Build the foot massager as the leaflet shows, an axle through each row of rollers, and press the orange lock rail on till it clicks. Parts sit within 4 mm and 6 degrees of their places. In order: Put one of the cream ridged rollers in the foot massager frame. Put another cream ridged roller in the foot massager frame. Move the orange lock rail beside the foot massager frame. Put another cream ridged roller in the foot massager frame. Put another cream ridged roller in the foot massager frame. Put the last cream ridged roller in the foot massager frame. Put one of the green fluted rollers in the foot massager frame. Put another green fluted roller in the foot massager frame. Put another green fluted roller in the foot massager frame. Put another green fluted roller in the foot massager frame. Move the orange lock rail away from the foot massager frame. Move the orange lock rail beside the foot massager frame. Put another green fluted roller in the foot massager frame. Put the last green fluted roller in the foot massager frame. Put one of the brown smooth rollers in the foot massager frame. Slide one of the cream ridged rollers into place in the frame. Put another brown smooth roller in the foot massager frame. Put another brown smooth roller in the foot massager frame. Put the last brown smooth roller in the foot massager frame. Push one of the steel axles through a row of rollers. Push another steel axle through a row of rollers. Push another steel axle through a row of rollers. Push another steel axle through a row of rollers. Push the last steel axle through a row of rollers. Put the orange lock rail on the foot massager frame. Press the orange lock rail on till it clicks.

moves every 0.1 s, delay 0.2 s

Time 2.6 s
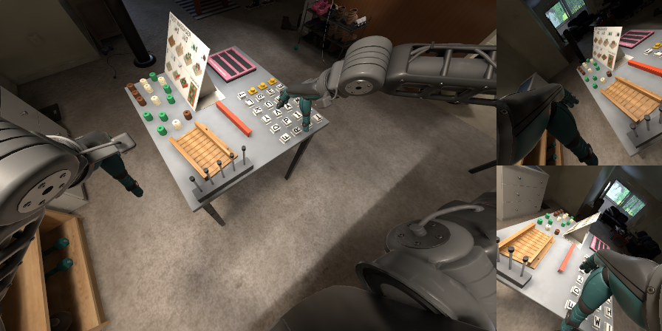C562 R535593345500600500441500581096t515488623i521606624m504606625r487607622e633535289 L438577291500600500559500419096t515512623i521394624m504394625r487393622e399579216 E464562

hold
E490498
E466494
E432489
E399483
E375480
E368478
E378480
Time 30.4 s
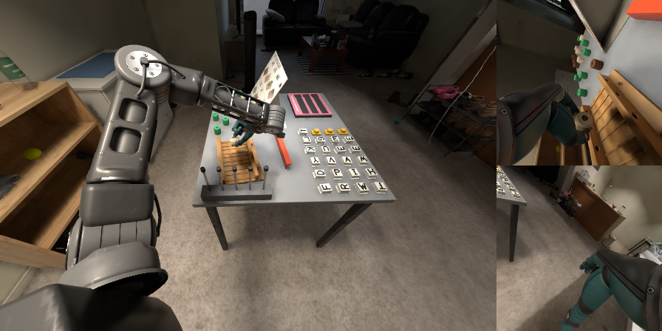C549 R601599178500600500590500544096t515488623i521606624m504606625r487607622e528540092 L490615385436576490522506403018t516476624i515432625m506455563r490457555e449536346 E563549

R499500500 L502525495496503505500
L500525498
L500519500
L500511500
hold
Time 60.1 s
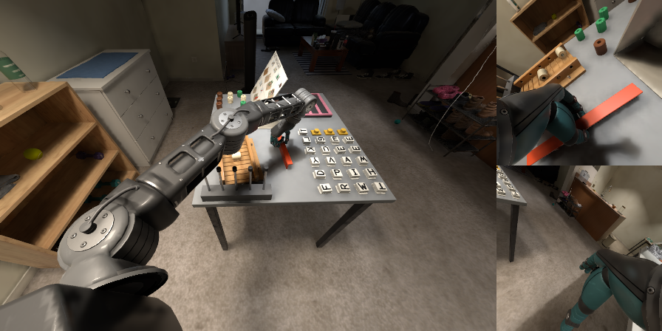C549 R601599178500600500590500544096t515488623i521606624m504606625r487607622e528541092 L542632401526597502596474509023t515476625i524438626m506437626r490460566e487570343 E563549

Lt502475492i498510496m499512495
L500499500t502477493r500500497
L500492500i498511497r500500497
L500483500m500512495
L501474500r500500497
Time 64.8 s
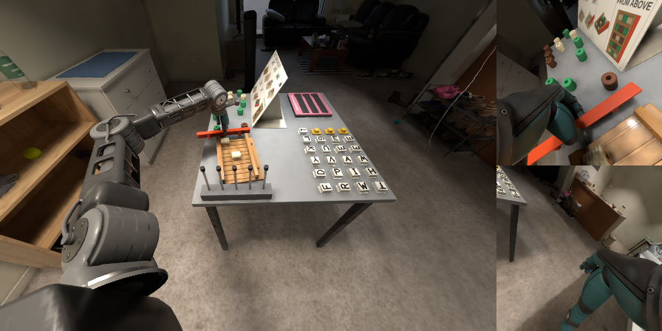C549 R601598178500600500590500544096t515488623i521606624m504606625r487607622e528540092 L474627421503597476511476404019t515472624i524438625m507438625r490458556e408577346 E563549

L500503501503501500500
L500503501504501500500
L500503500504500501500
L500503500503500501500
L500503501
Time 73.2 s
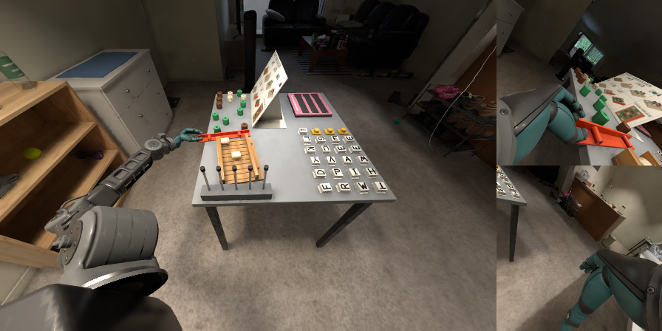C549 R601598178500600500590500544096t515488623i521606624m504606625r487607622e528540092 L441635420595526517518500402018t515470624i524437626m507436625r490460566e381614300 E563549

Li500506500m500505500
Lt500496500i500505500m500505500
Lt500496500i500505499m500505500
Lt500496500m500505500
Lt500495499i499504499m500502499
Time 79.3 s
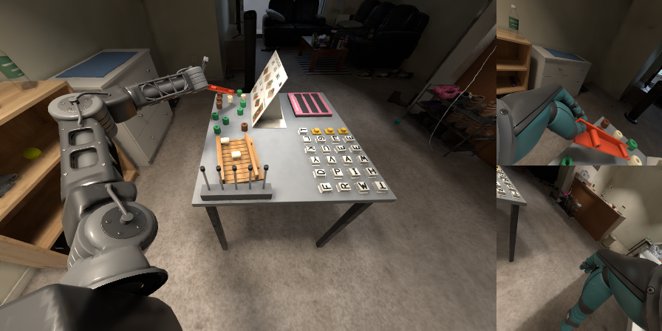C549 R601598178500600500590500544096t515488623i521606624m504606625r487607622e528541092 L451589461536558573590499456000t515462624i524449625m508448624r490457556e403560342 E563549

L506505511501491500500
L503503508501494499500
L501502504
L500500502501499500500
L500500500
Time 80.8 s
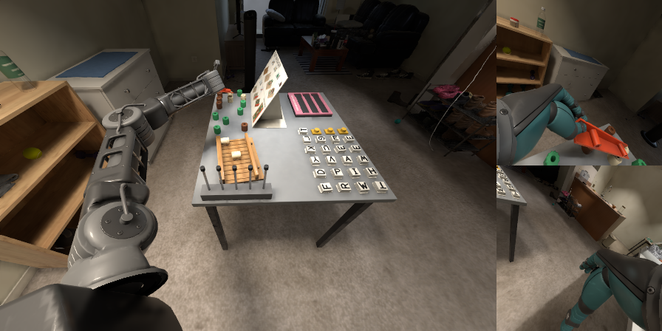C549 R601598178500600500590500544096t515488623i521606624m504606625r487607622e528541092 L454596469523555580597494477000t516462624i524449625m508448624r490457556e417572350 E563549

L499508501500497496500
L499507501500498497500
L500504501499499498500
L500502500497500500500
hold
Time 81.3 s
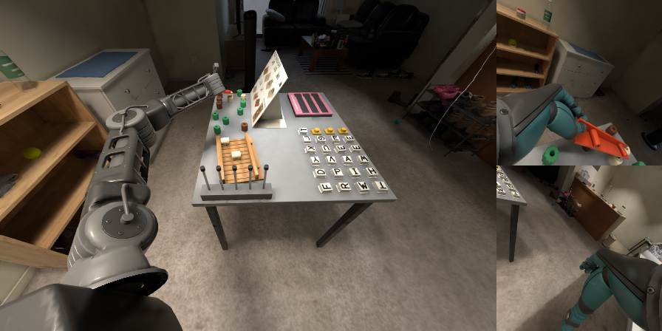C549 R601598178500600500590500544096t515488623i521606624m504606625r487607622e528541092 L454600470523554581597487481000t516462624i524449625m508448624r490457556e418573350 E563549

L500499500497500501500
L499498501497500501500
L500498501496500501500
L500499500497501501500
L500500500497501501500
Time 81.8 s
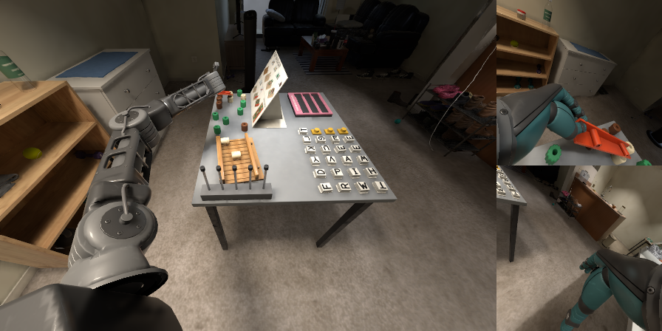C549 R601598178500600500590500544096t515488623i521606624m504606625r487607622e528541092 L454600470522558578597487482000t516462624i524449625m508448624r490457556e421575351 E563549

L499500500497500501500
L500500499497500500500
L500499496498500500500
L500500493
L500500491499500501500
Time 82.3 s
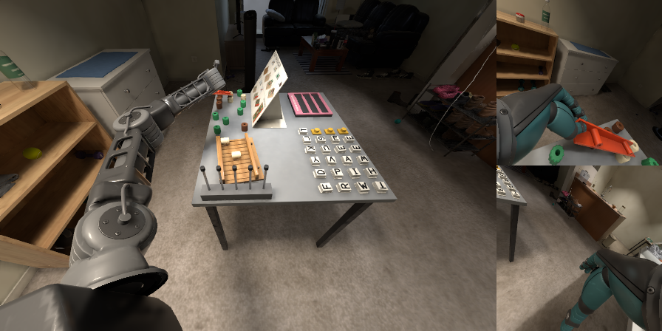C549 R601598178500600500590500544096t515488623i521606624m504606625r487607622e528541092 L454600469522563575597487482000t516462624i524449625m508448624r490457556e421575351 E563549

L500500491
L500500491
L501500491
L501500491t508464480i494520490m496516491
L500499492
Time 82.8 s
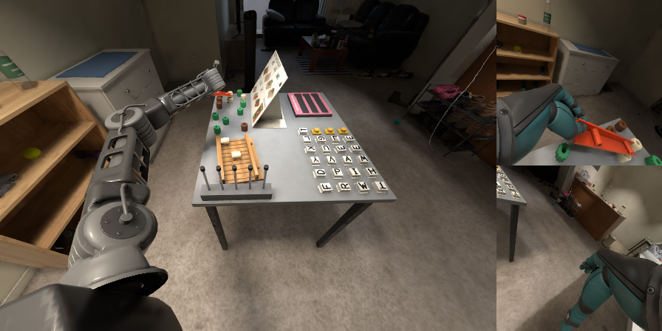C549 R601598178500600500590500544096t515488623i521606624m504606625r487607622e528541092 L454600465522564574598488482000t516462624i524449625m508448625r490457556e417572350 E563549

L500500495
hold
hold
L500500499
L500500495
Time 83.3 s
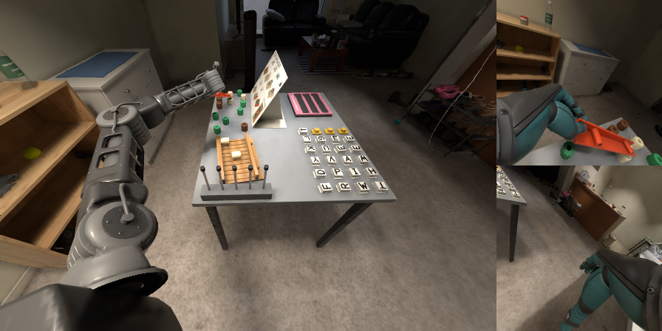C549 R601598178500600500590500544096t515488623i521606624m504606625r487607622e528541092 L454600462522564574598488482000t516461624i524448626m507447625r490457556e415570349 E563549

L500500490500500499500
L501501486
L502500484499499499500
L502500484499499499500
L502500485
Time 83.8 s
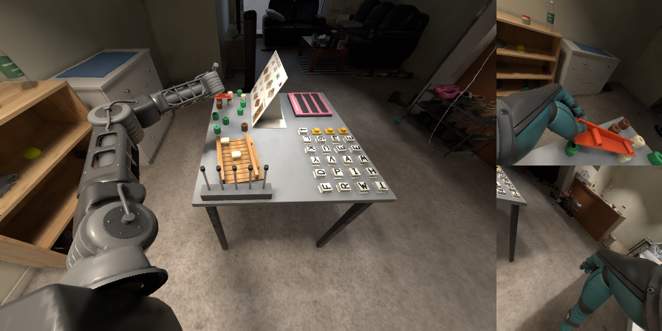C549 R600598178500600500590500544096t515488623i521606624m504606625r487607622e528541092 L454600457522564574598487482000t516461624i524448626m507447625r490457556e411567347 E563549

L501501484500500499500
L501501483500500498500
L500501484
L501502485
L502502485499499499500
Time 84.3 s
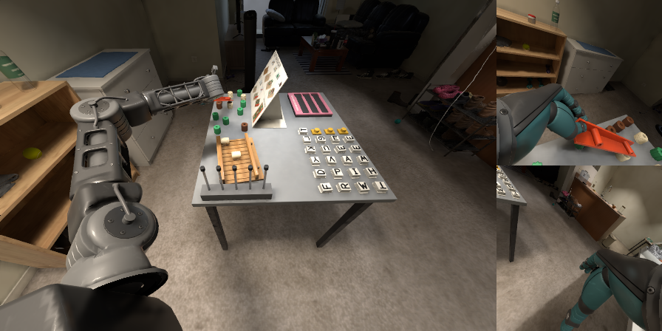C549 R601598178500600500590500544096t515488623i521606624m504606625r487607622e528541092 L455600449523563574597485483000t516461624i524448626m507447625r490457556e407563345 E563549

L502501484
L501500484500500498500
L501500484500500498500e493488493
L501500484
L501500483
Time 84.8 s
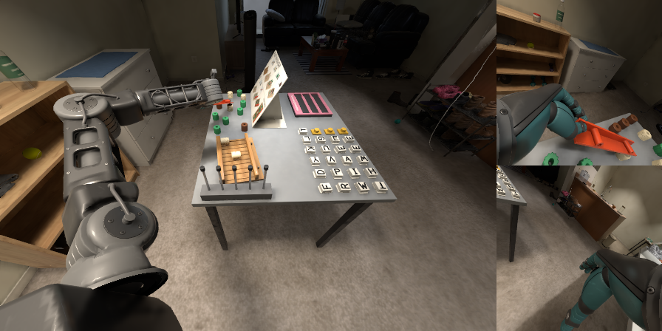C549 R600598178500600500590500544096t515488623i521606624m504606625r487607622e528541092 L455601441524562575597482484000t516461624i524448626m507447625r490457556e402557341 E563549

L501501483500499499500
L501502483500499498500
L503502484
L504502485500499498500e493506497
L506503485e492517499
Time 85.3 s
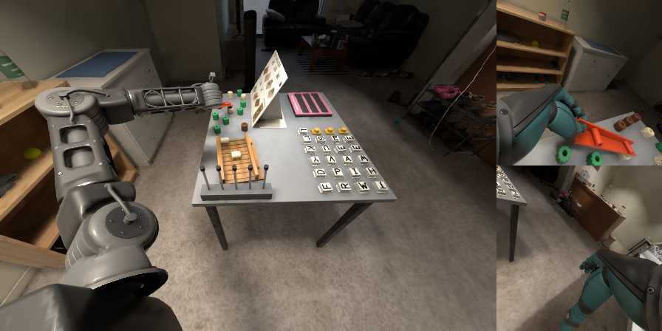C549 R602596177500600500589500546096t515488623i521606624m504606625r487607622e532539089 L452599428522562575597481487000t516461624i524448626m507447625r490457556e398552333 E563549

L508502485500499498500e493522500
L507502485500499498500e494522499
Re499499501 L507502485500499498500e494522499
L507502485500500498500e495522499
L507502486500500498500e497521500
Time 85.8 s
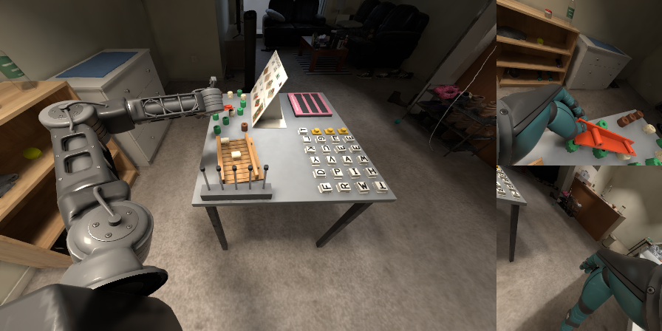C549 R601598178500600500590500544096t515488623i521606624m504606625r487607622e528541092 L458603425525561575596478486000t516461624i524448626m507447625r490457556e397561338 E563549

L506503488500499498500e497520500
L505502490500499498500e498515500
L503501494e499508500
Le499503500
hold
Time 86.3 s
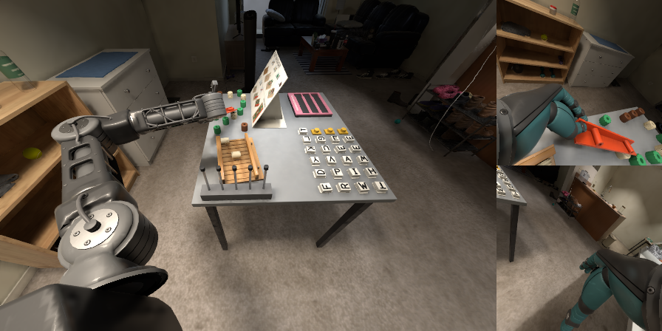C549 R601598178500600500590500544096t515488623i521606624m504606625r487607622e528540092 L461604419526560576596474487000t516461624i524448626m507448625r490457556e395571337 E563549

hold
L501501498500501499500
Re500500499 L502502496501502498500e496505496
L502503495501503498500e494507495
L503503495501503497500e495507495
L502503496501503497500e495507495
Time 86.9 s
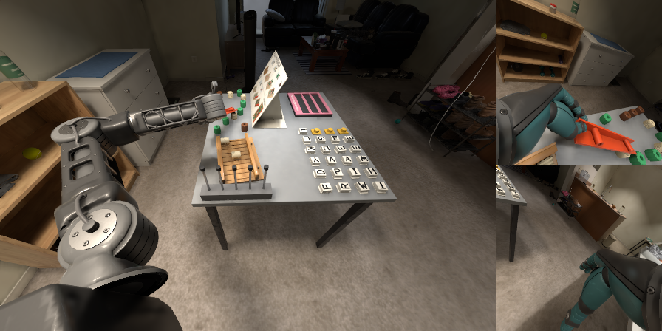C549 R601598178500600500590500544096t515488623i521606624m504606625r487607622e528540092 L462604418528559576595473486000t516461624i524448626m507448625r490457556e394573337 E563549

L501502497e496509496
L500503497502501498500e497514496
L501501498504500498500e499519497
L500501499505499498500e500521497
L500501500505498499500e500520497
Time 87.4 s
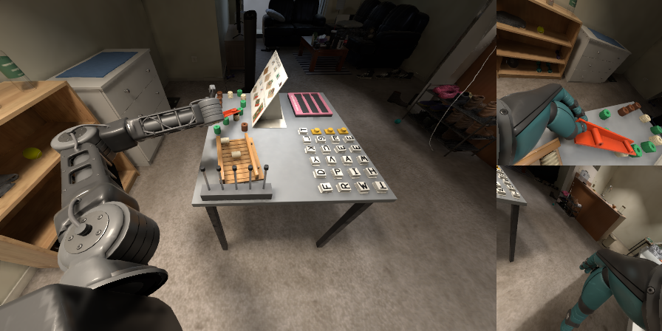C549 R602596177500600500589500546096t515488623i521606624m504606625r487607622e532538089 L460603411531556577594470484000t516461624i524448626m507448625r490457556e390575329 E563549

L500501500506498499500e501519497
L501500499506499498500t506465481m497515492e501518497
L500499499505499498500e501517496
L499494500505499499500e501513497
L499486502505499499500t506464480m496516491e502506500
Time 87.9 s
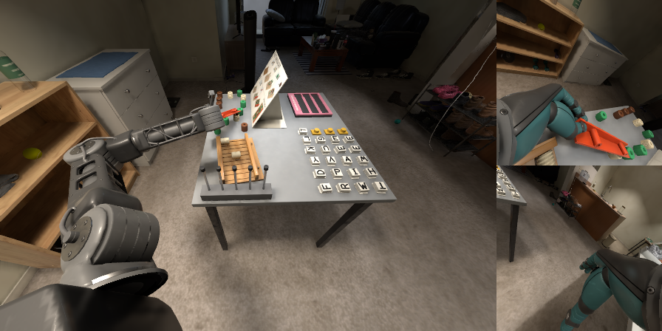C549 R601599178500600500590500544096t515488623i521606624m504606625r487607622e528541092 L463606416533548581593469481000t516462624i524448626m508448625r490457556e392588333 E563549

L498482506504499500500e503501503
L496480518502499501500e506495507
L494482529501500503500e510491510
L493485538499500505500m498515492e512489512
L492486542499500506500
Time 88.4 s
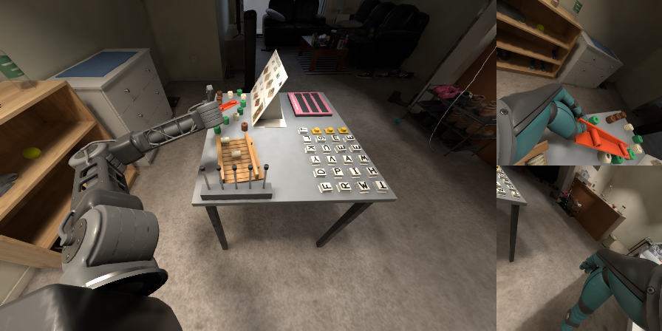C549 R602595177500600500589500546096t515488623i521606624m504606625r487607622e531538089 L459596414529542586594469483000t516462624i524449626m507448625r490457556e392587328 E563549

L492488544499500506500
L491489543499501506500m501511494
L491489543499501506500
L492491544499500505500
L494493544500499505500
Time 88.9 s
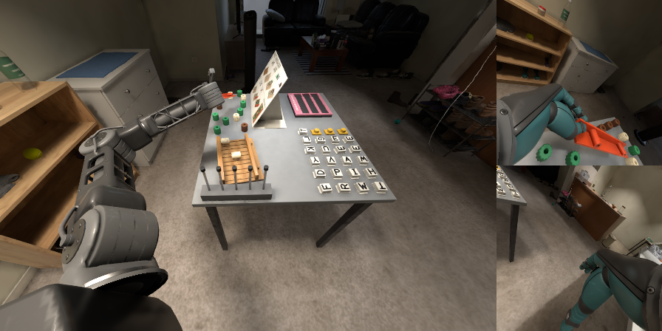C549 R601599178500600500590500544096t515488623i521606624m504606625r487607622e528541092 L458593440527547584596478481000t515462624i524448626m503448625r490457556e401583340 E563549

L496496543500499504500t507465481i493521489m500513493
L498500540500499503500
L499502537500499502500
L499504536m502511495
L498506535500499501500
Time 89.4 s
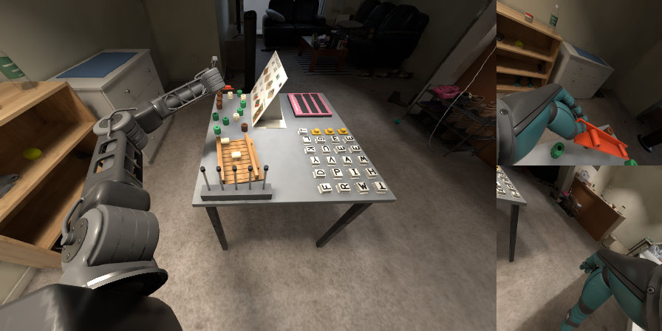C549 R601599178500600500590500544096t515488623i521606624m504606625r487607622e528541092 L456590463522551583597486482000t515462624i525449626m502448625r490457556e416572349 E563549

L499505532501499502500
L500504527501499502500t506465481m502513493
L500504521
L500504515500499500500
L500503508m498516491
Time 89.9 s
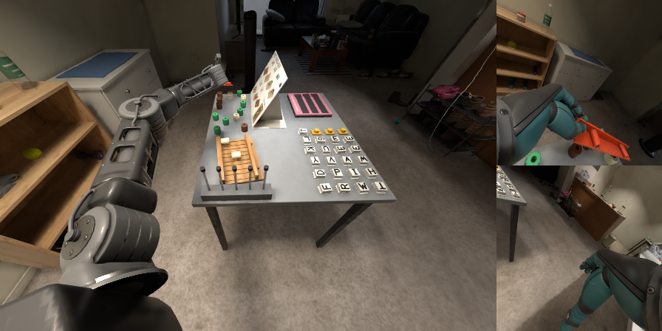C549 R601599178500600500590500544096t515488623i521606624m504606625r487607622e528541092 L455592478520551584598489484000t516461624i525449626m504447626r490457556e431567353 E563549

hold
hold
Lm499514492
L500501500
L500506500501500500500
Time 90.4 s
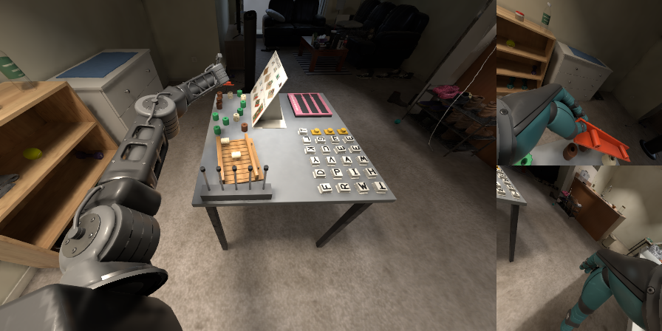C549 R600599178500600500590500544096t515488623i521606624m504606625r487607622e528541092 L455593482519551584598489484000t516461624i525449626m505447625r490457556e438566354 E563549

L499512500501499500500m496516491
L498516500502499500500
L499516500
L499516500501499499500m500514492
L498515500
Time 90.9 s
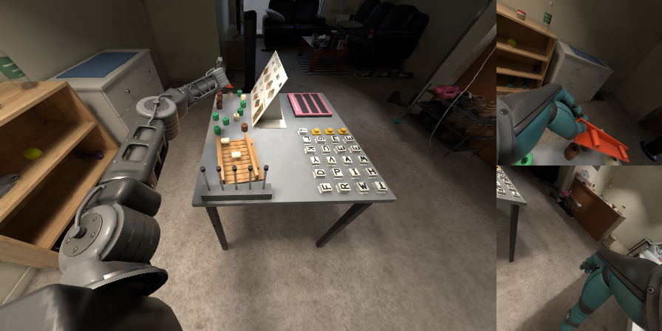C549 R601599178500600500590500544096t515488623i521606624m504606625r487607622e528541092 L455597482518550585598489485000t516461624i525449626m505447625r490457556e438568354 E563549

L499512500500499500500
L500508499498499501500
L501503500497500501500
L500500500496500501500t506465481i492522488m503513493
L499499500496500501500
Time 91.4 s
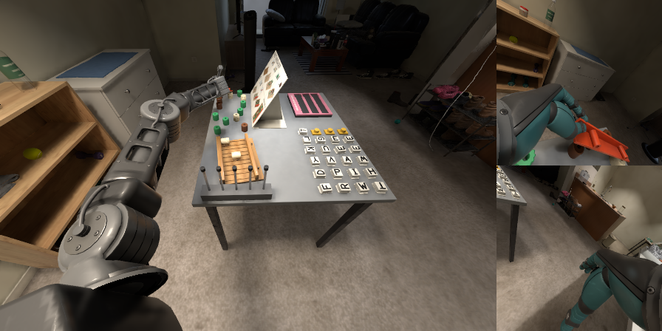C549 R600599178500600500590500544096t515488623i521606624m504606625r487607622e528541092 L455604482517550585598489487000t515462624i525449626m502447625r490457556e439570354 E563549

L501499500495501501500
L501499500495501501500m498515491
L500499499496500501500
L499499494497500501500
L499498488497501500500
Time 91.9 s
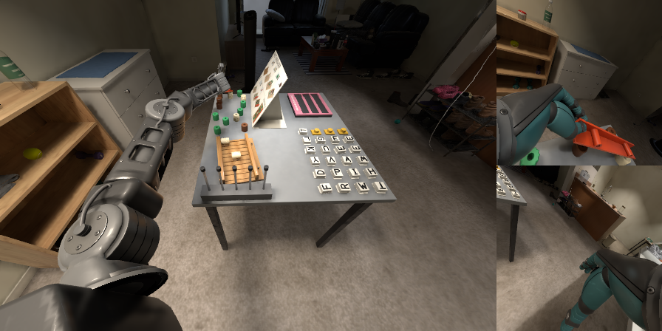C549 R601599178500600500590500544096t515488623i521606624m504606625r487607622e528541092 L455604482517557581599490487000t516461624i525449625m508447626r490457556e443569355 E563549

L497498483
L497498482498501500500
L498499482499501500500
L499499483499501499500
L498499483499501499500
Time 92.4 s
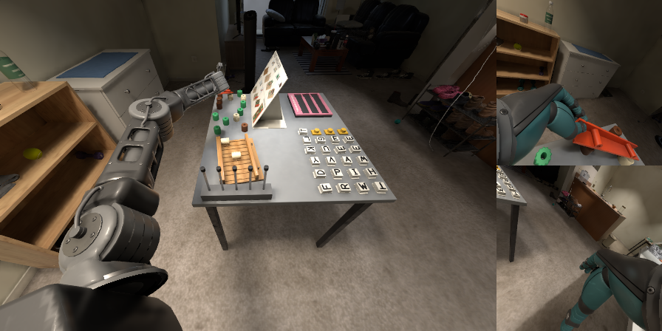C549 R600599178500600500590500544096t515488623i521606624m504606625r487607622e528541092 L454604476517560578599490486000t516461624i525449625m508447626r490457556e432569353 E563549

L498499483498501499500
L498499483m497516491
L498498483499501499500
L498498483499502499500
L499499482
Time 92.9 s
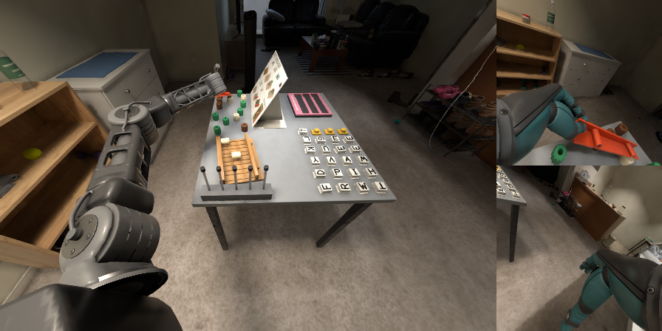C549 R601599178500600500590500544096t515488623i521606624m504606625r487607622e528541092 L453603466519561577598488485000t516461624i525449625m507447626r490457556e418572350 E563549

L499499482498501500500
L499500483498501500500e486510493
L498500483499501499500
L497500483499501499500
L497499483499502499500
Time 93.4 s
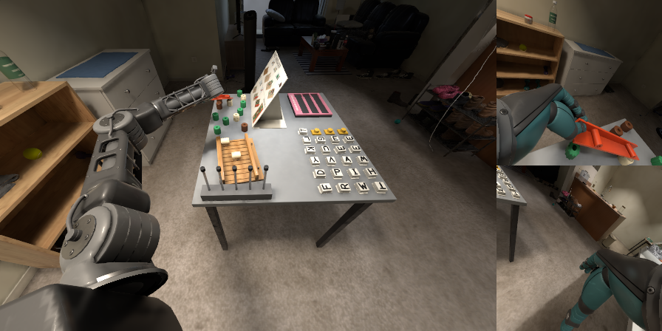C549 R601599178500600500590500544096t515488623i521606624m504606625r487607622e528541092 L452602458521563575598487483000t515461624i525449625m506447626r490457556e411575347 E563549

L498501483
L498501482
L497501482500501500500e487511490
L497500482500502499500
L498501482
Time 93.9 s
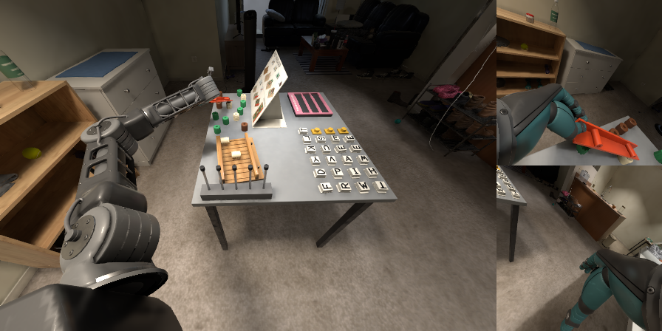C549 R602595177500600500589500546096t515488623i521606624m504606625r487607622e531538089 L447599444522563575598486483000t515461624i525449625m506447626r490457556e402576337 E563549

L498501482499502500500
L498501482
L498501482500501499500
L498501482500501499500
L498501482499502499500
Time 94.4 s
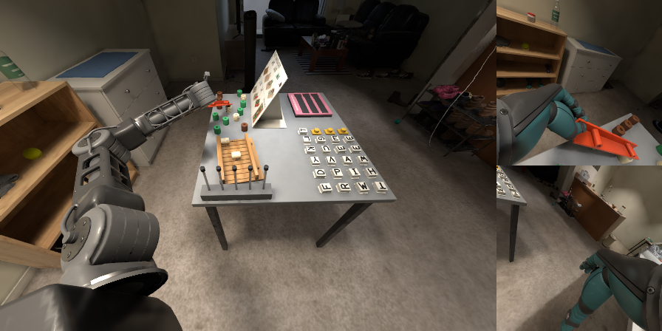C549 R601599178500600500590500544096t515488623i521606624m504606625r487607622e528541092 L449602440526563573596485479000t515461624i524449625m506446626r490457556e397583338 E563549

L498501483499502499500t506466482m499517490
L498501486501501499500
L498501490503500499500
L499501494504500498500
L500501497505500498500
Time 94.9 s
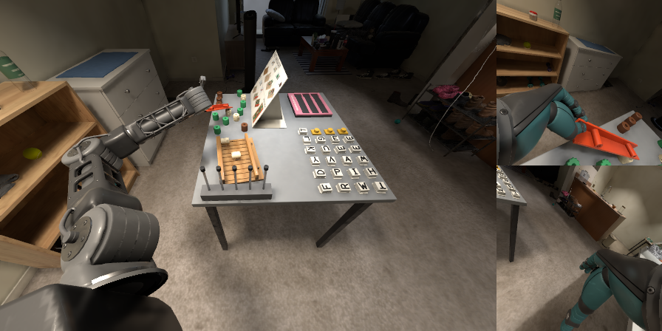C549 R601598178500600500590500544096t515488623i521606624m504606625r487607622e528541092 L448603431529562573596483476000t515461624i524449625m505447626r490457556e391587332 E563549

L500501499505499498500
L500500500506499498500
L500497500506499497500
L500494500506499497500e498506497
L502486502505500498500e501504500
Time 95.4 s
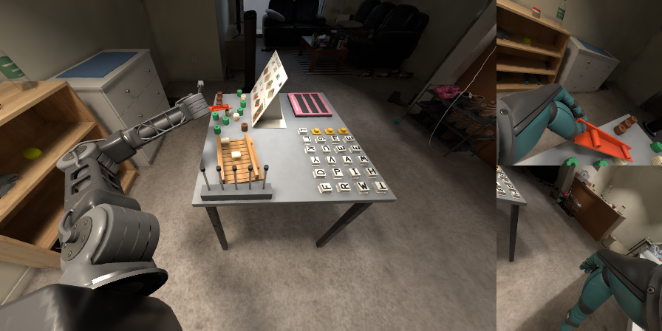C549 R601598178500600500590500544096t515488623i521606624m504606625r487607622e528541092 L448603430530554578595482476000t515462624i524449625m505447626r490457556e389588330 E563549

L504480507
L510479517502500501500
L515483527500500503500
L519485536499501505500
L521487540499502506500
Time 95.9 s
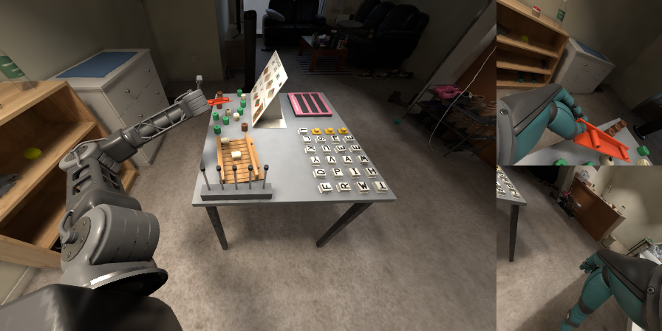C549 R601598178500600500590500544096t515488623i521606624m504606625r487607622e528541092 L450596433531548582595481475000t515462624i524449625m505447625r490457556e391588332 E563549

L522490540499502506500
L521491539499501505500
L520494537500501504500
L518497536501502504500
L516502534501502504500t505466482i493523487
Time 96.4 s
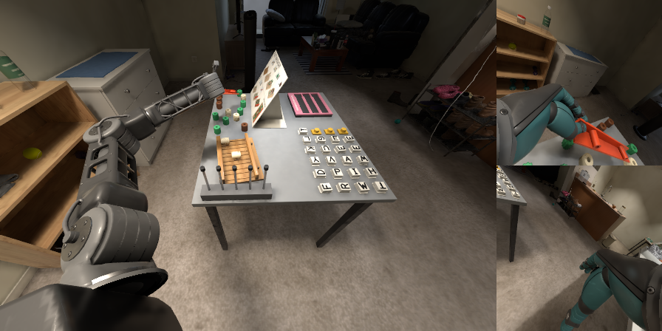C549 R601598178500600500590500544096t515488623i521606624m504606625r487607622e528541092 L461589454528553580596490473000t515462624i524449625m505447625r490457556e411574347 E563549

L514504533501501503500
L513505530501501502500
L512504526501501502500
L510504519501501502500
L508503514e521493503
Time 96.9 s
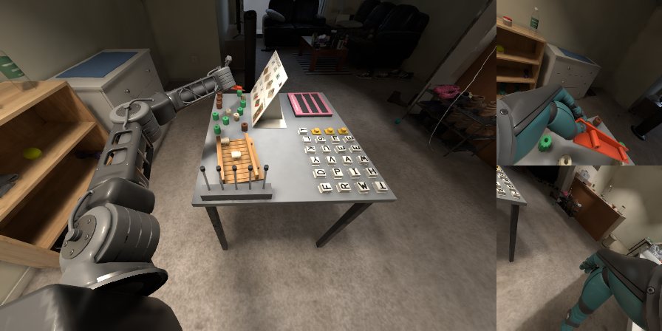C549 R601598178500600500590500544096t515488623i521606624m504606625r487607622e528541092 L469590469527554580596496471000t515462624i523449625m505447625r490457556e425569352 E563549

hold
L501499503501500500500
hold
hold
L499506501501501499500
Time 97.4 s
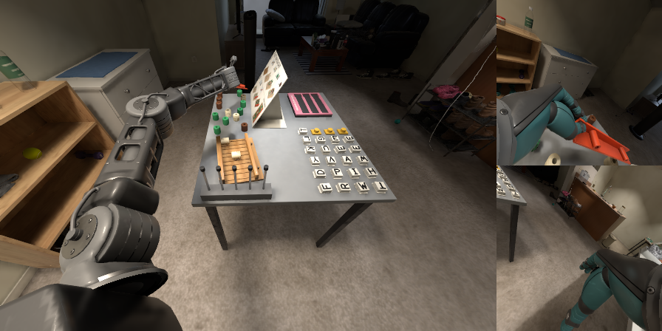C549 R600598178500600500590500544096t515488623i521606624m504606625r487607622e528541092 L472591475527553580595498470000t515462624i523449625m505447625r490457556e434566354 E563549

L498512501
L497516501502501499500
L497516501502501499500
L497516502502502499500
L497515502
